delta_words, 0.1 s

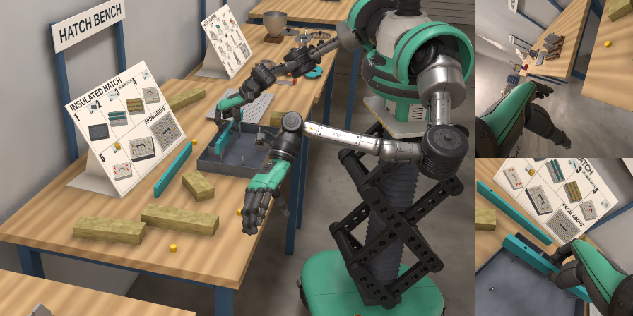R -21 735 1526, -1 100 6, -97 -3 25, 6, tips 15 36 124, 23 58 125, 7 58 125, -10 42 56, -22 41 51. L 76 692 972, 17 93 -33, 78 7 62, 96, tips 15 12 123, 21 -106 124, 4 -106 125, -13 -107 122, -28 -104 102. Base. Camera 831, 1 48 88, 100 -1 0

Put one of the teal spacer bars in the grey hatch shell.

R up 1 close 6t501518493i499492497m499490495r500500500l500500500 L right 0
